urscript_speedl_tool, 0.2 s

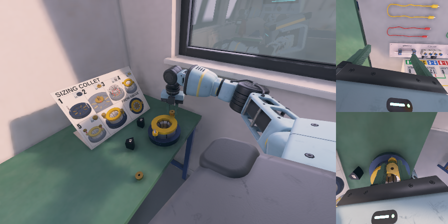R 23 438 564, 0 100 0, 98 0 -21, 31. L -630 234 -278, 0 100 0, -71 0 -71, 110. Base. Head -45 38. Camera 540, 0 61 79, 100 0 0

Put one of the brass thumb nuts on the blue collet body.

speedl(in_tool([0.000, 0.000, 0.000, 0.01, 0.01, 2.01]), a=5) # right
rq_move(255) # right
speedl(in_tool([0.000, 0.000, 0.000, 0.00, 0.00, 0.00]), a=5) # left
rq_move(0) # left
set_base([0.000, 0.000, 0.00])
set_head([0.00, 0.00])
